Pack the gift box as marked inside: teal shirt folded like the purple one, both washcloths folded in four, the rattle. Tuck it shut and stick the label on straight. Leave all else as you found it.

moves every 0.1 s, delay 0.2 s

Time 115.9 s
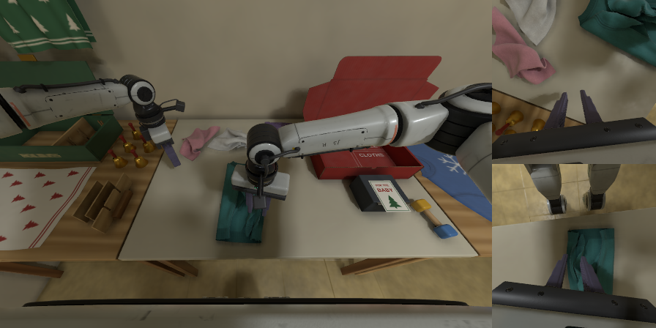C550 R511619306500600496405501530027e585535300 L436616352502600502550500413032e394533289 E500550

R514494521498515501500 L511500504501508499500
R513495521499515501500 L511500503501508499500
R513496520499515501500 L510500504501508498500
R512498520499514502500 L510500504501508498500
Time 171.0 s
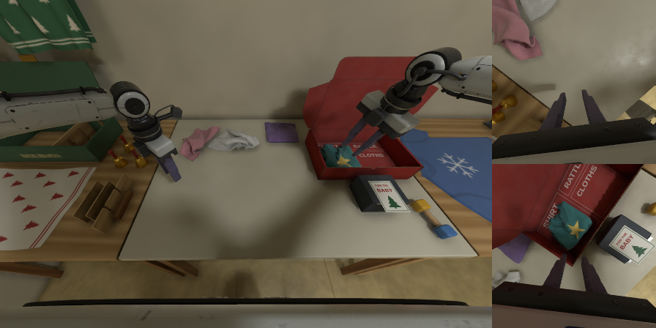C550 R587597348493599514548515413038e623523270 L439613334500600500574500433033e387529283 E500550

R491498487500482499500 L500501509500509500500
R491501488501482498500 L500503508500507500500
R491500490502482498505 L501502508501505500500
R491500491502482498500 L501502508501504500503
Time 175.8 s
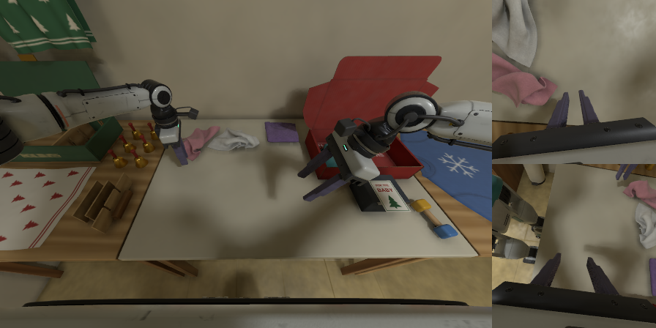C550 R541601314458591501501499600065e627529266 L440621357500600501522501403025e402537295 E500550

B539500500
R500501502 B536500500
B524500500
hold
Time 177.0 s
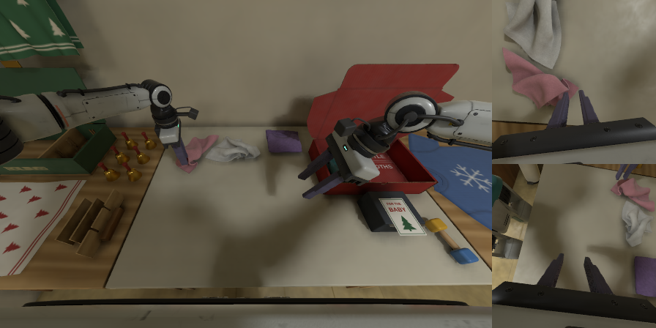C550 R541601314458591501501499600051e627529266 L440621357500600501523501403025e402537294 E500550

L499517501
L499521502
L500520502500501500500
L500520502
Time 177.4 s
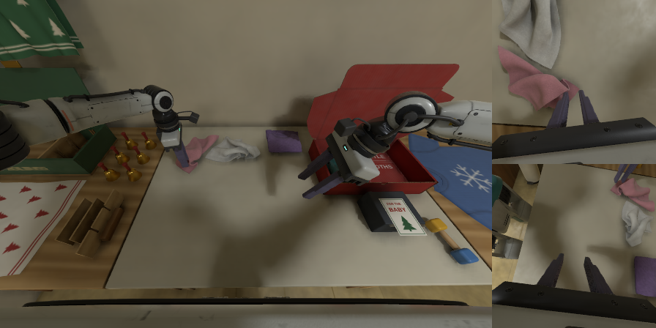C550 R541601314458591501501499600051e627529266 L440627357500600500523500403025e403540295 E500550

L501518502
L500511501
L500503501
hold
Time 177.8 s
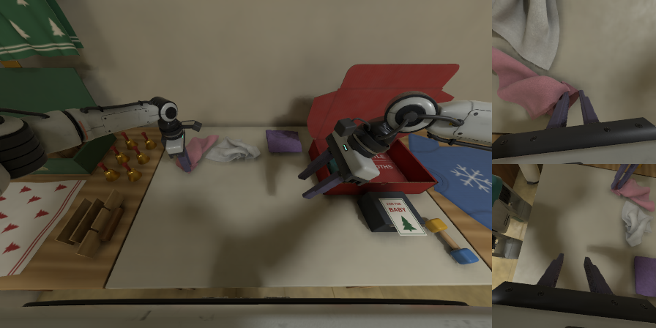C550 R541601314458591501501499600051e627529266 L440634358500600500522500402025e405544295 E500550

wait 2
L500501500
L499502500
L499504500
L500505499
L500505499
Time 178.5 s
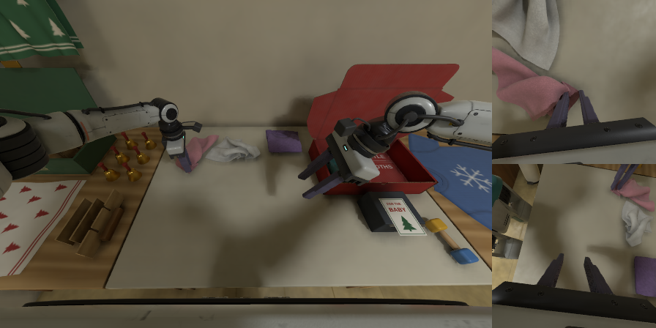C550 R541601314458591501501499600051e627529266 L440635358500600501522501402025e405544295 E500550

L500506499
L500500500
L500499499
hold
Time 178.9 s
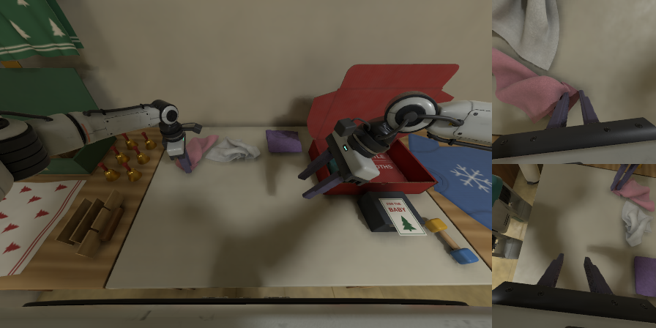C550 R541601314458591501501499600051e627529266 L440636358500600501522501402025e405545295 E500550

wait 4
L500502499
hold
L500503499
hold
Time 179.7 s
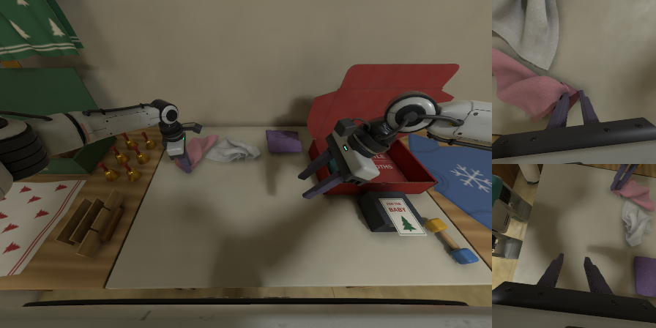C550 R541601314458591501501499600051e627529266 L440636358500600501522501402026e405545295 E500550

hold
L500503499499500500495
hold
L500503499
L500504499499500500505
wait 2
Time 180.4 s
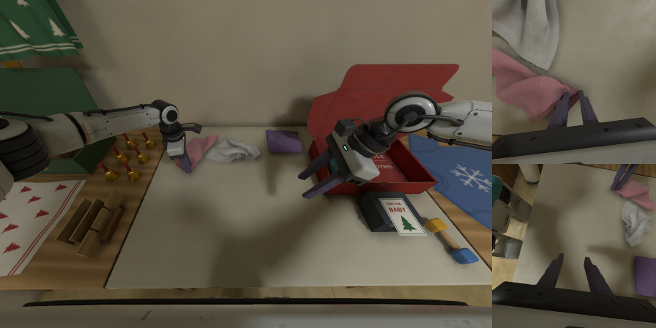C550 R541601314458591501501499600051e627529266 L440636358500600501522501402021e405545295 E500550

L500503499499500500496
hold
L500503499499500500495
hold
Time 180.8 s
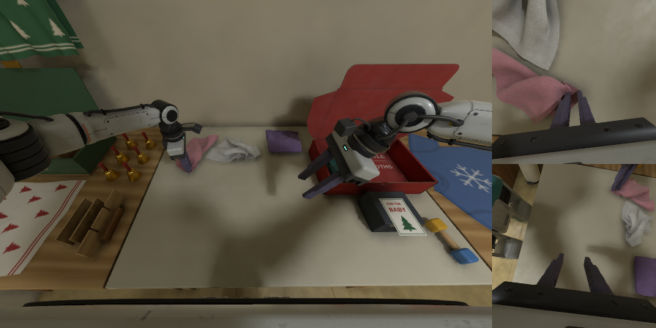C550 R541601314458591501501499600051e627529266 L440636358500600501522501403017e405545295 E500550

L500503499500500500497
hold
L500503499499500500497
hold
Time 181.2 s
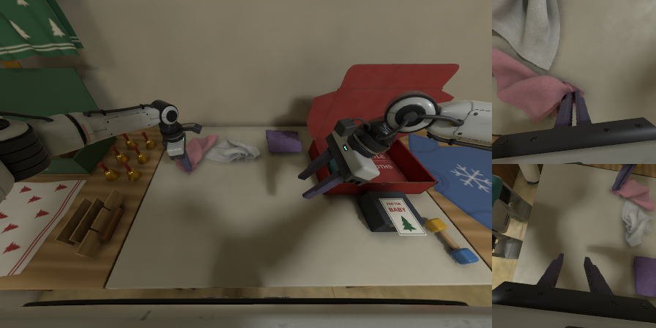C550 R541601314458591501501499600051e627529266 L440636358500600501522501403008e405545295 E500550

L500503500
hold
hold
hold
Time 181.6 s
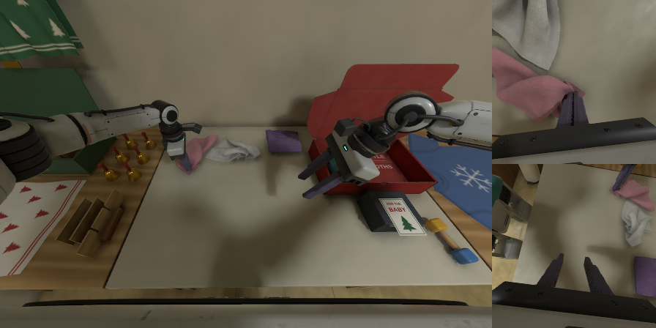C550 R541601314458591501501499600051e627529266 L440636359500600501522501403002e406545296 E500550

hold
L499504500
hold
L500503500
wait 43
L500503500
hold
hold
hold
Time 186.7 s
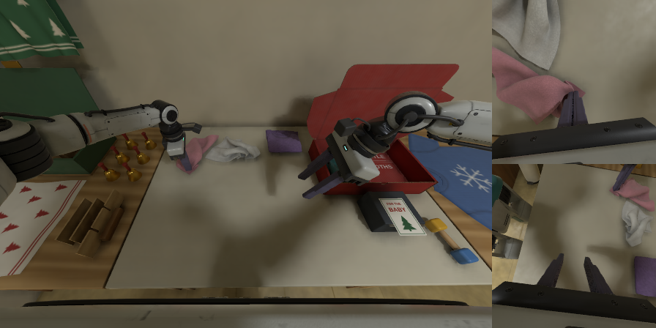C550 R541601314458591501501499600051e627529266 L439636359500600501522501403001e406546296 E500550

hold
L500499500
L500497500
L500495500
L500493499500501501507
L500493499501501501500
L500494499503500500514
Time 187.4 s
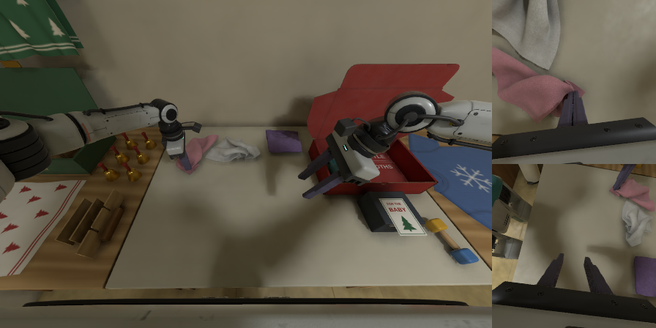C550 R541601314458591501501499600051e627529266 L439634358500600500522500402000e405544295 E500550

L499495500506500500500
L499495500508500500507
L500497499508500500500
L501498498507500500504
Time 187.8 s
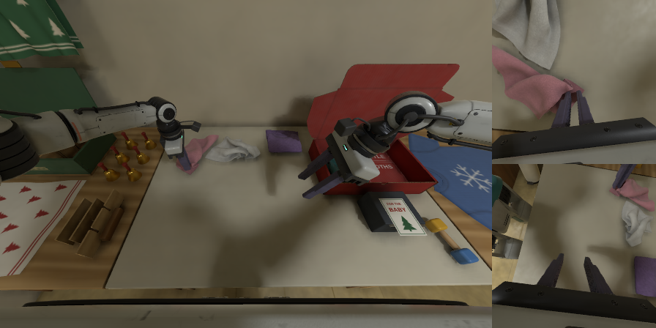C550 R541601314458591501501499600051e627529266 L439632358499600507522507403022e400542293 E500550

L501499497505500500500
L501499498503500499500
L500500499
hold
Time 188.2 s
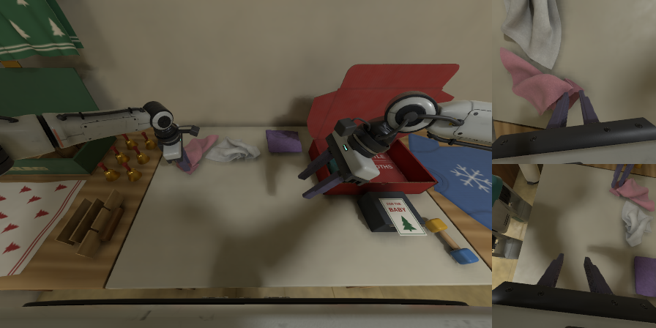C550 R541601314458591501501499600051e627529266 L440631357499599517522516404026e395541290 E500550

L500501500500500500500
hold
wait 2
L500500500500497500500
L500501499499494501500
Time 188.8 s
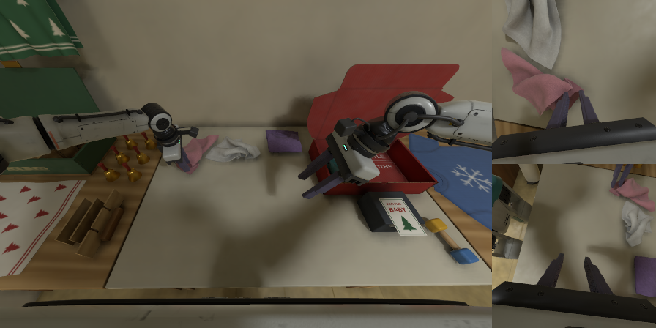C550 R541601314458591501501499600051e627529266 L440631357500599517522517404026e395541290 E500550

L500502498499492501500
L500503498498490501500
L500504498498488501500
L501504498498488500500e507499505
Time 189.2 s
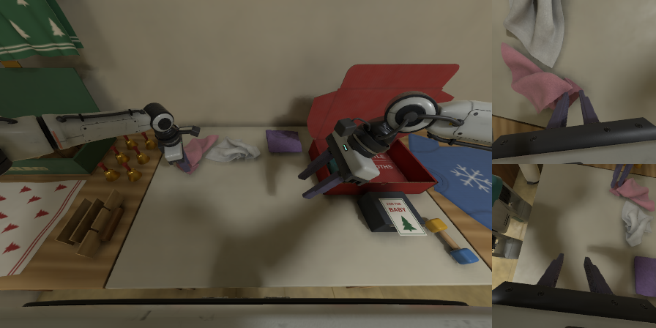C550 R541601314458591501501499600051e627529266 L439632357497599516531516406026e397542291 E500550

L500503498498489500500
L500502499499491501500
L500502499499493501500
L500502499499495500500
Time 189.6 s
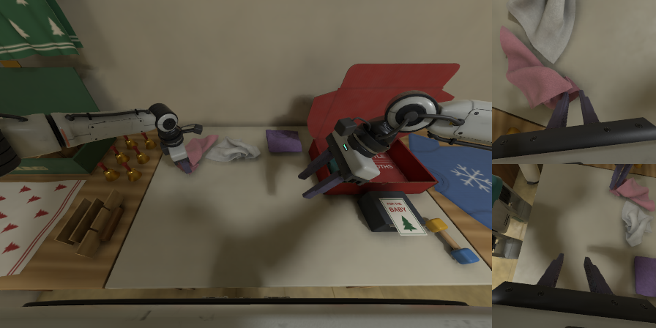C550 R541600314458591501501499600051e627529266 L440633356494599512547513413026e399541292 E500550

L501501500499497500500
L500500500
hold
hold
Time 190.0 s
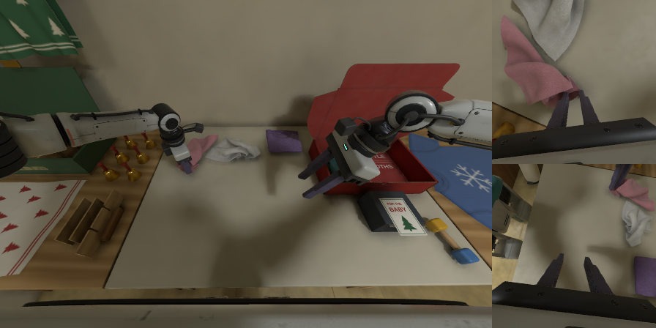C550 R541600314458591501501499600051e627529266 L440634356493599510552513416026e401542293 E500550

L500500500
L500501500
L500502500
L500504500
L499505500
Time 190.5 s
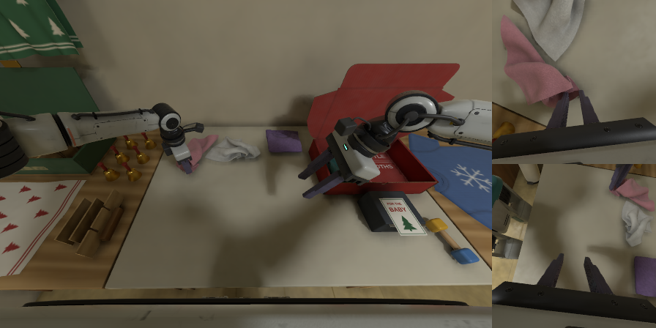C550 R541600314458591501501499600051e627529266 L440634356493599510552513416026e401542293 E500550

L499504499
L500504499
L500504500501500499500
L500504501
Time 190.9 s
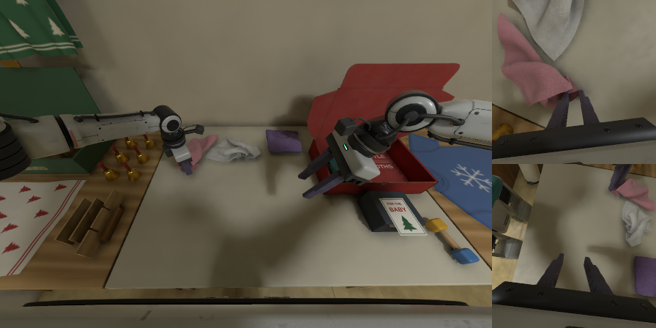C550 R541600314458591501501499600051e627529266 L440635355493599510552513416026e401543293 E500550

L500504500500500500497
L500500500500500500500
hold
L500501500500500500496
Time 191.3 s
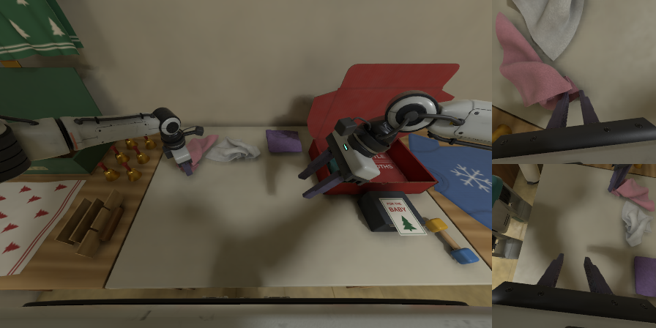C550 R541600314458591501501499600051e627529266 L440636356493599511552513416025e400544293 E500550

hold
hold
hold
L500500500500500500503
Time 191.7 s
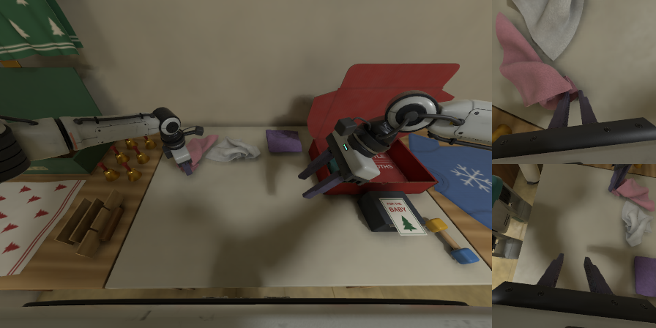C550 R541600314458591501501499600051e627529266 L440636355494599511552513416021e400544293 E500550

L500501500
L500503500
hold
L500503500
L500504500
L500504500499500500495
hold
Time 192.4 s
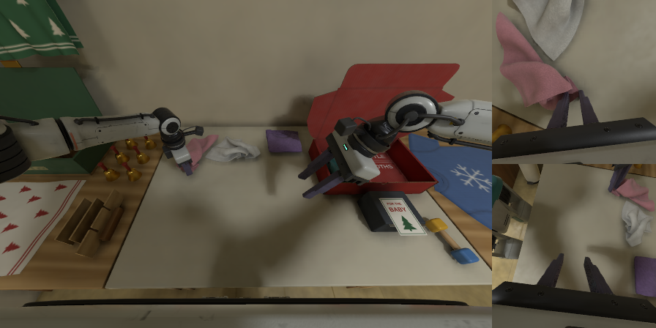C550 R541600314458591501501499600051e627529266 L439636356494599511552513416024e400544293 E500550

hold
hold
L499504500501500500496
hold
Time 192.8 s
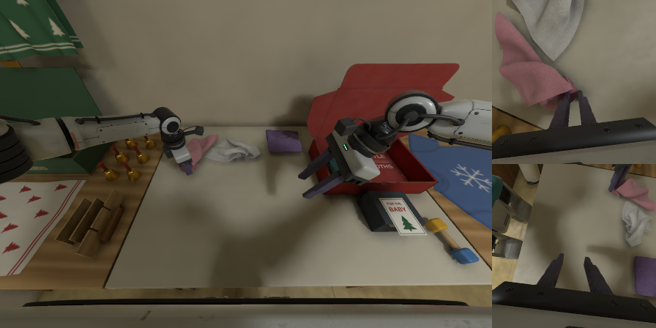C550 R541600314458591501501499600051e627529266 L440637356494599510552512416019e401544293 E500550

L499504500500500501496
hold
L499504501500500500497
hold
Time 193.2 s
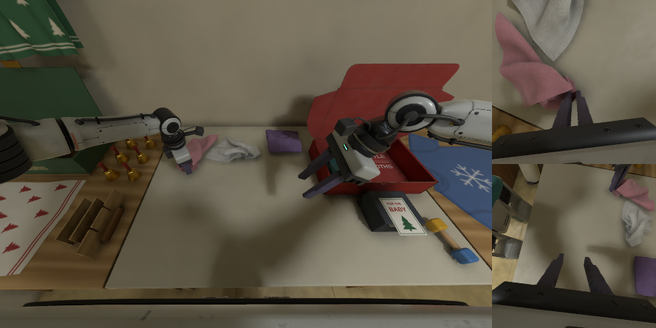C550 R541600314458591501501499600051e627529266 L440637356493599511552513416012e400544293 E500550

L498504500500500500497
hold
L498504500
hold
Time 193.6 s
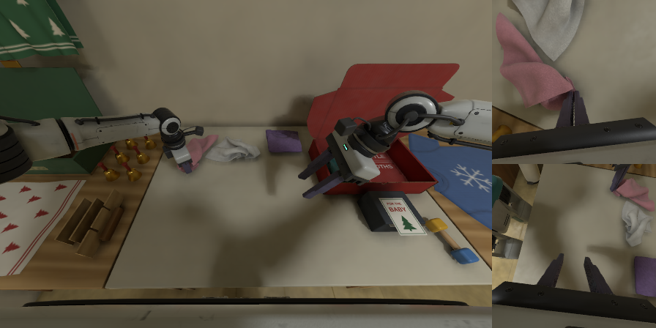C550 R541600314458591501501499600051e627529266 L439637356494599511552513415004e400544293 E500550

hold
hold
hold
hold
hold
hold
hold
hold
L498505501
hold
L499504500
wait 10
L499505500
hold
L499504499
hold
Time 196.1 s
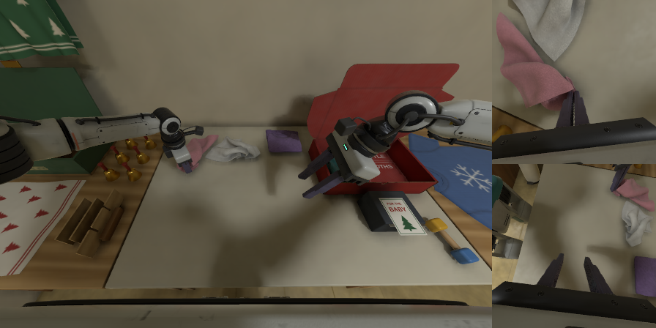C550 R541600314458591501501499600051e627529266 L439637356494599512552513415004e401544293 E500550

hold
hold
L499505500
hold
hold
L499504499
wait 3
L499505500
hold
hold
L499504499
hold
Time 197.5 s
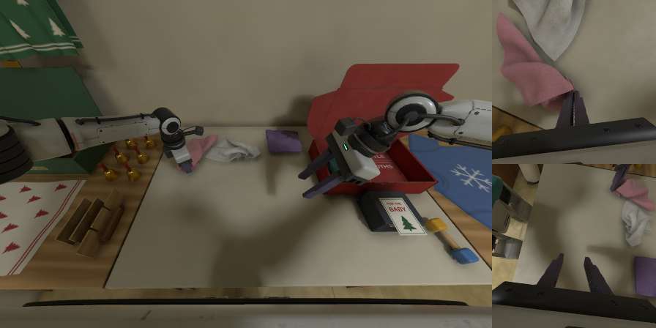C550 R541600314458591501501499600051e627529266 L439637356494599512552513415004e400544293 E500550

hold
hold
L499505500
hold
hold
L499504499
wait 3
L499505500
hold
hold
L499504500
hold
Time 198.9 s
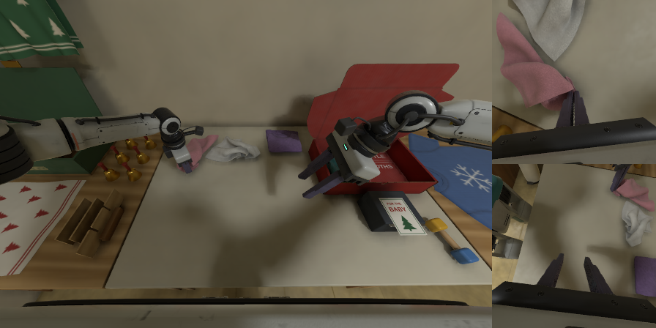C550 R541600314458591501501499600051e627529266 L439637356494599511552513415004e400544293 E500550

hold
L499494500
L498487500499501499500
L498477500499503497500
L499469500499504497500
L499466500500503497500
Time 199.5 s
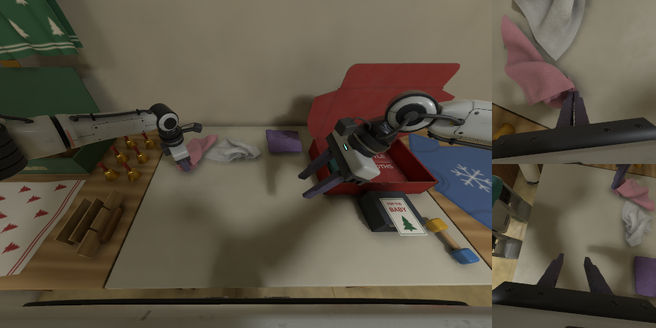C550 R541600314458591501501499600051e627529266 L439631356496599511550511414004e398542292 E500550

L500467499500504497500
L500468496499505496500e490485494
L502467495499506495500
L504466494499507494500
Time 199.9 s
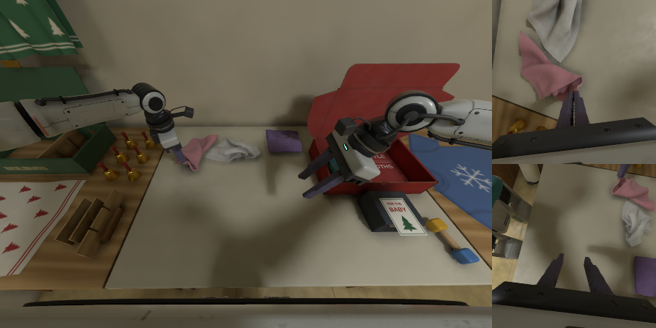C550 R541600314458591501501499600051e627529266 L439616355502599510545508411004e394536289 E500550

L505466493499507493500
L506466491499507494500
L505466490499506494500
L506467489499507494500e493489493
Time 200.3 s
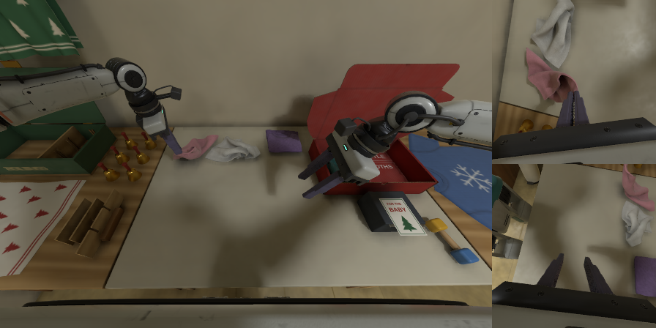C550 R541600314458591501501499600051e627529266 L441601352512599509536504407004e389531285 E500550

L507468489499507494500e493489492
L508470489500506494500e494490493
L509472488500506494500
L510471487500506494500
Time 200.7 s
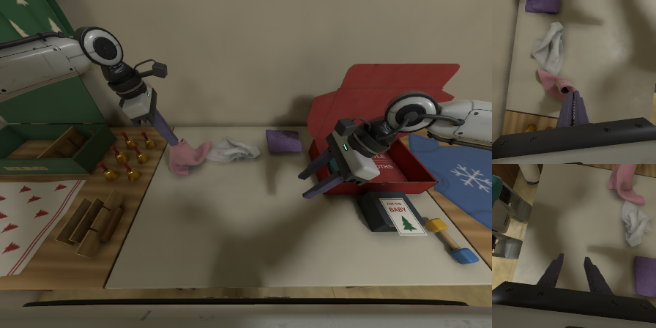C550 R541600314458591501501499600051e627529266 L444587347522597507527501404004e386527282 E500550

L512471485500506495500
L515472484500506495500
L517474483500506495500
L518475482500505495500
